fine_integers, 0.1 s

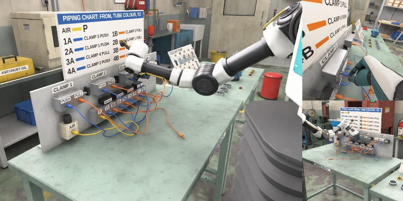R 553 -570 179, 40 -23 -89, -49 -87 0, 0, tips 15 40 126, 17 55 126, 7 44 74, -10 40 66, -22 39 59. Base. Camera 353 537 528, 10 -92 -38, -99 -11 1
55337,-57004,17945,28422,-7459,6918,0,1479,3953,12560,1677,5465,12642,659,4361,7410,-980,3999,6574,-2156,3910,5926,0,0,0

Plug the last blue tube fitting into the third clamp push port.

55595,-57087,17937,28422,-7457,6922,20,1677,5446,11904,1921,3665,11942,659,4361,7210,-980,4001,6431,-2099,3906,5823,3,1,1
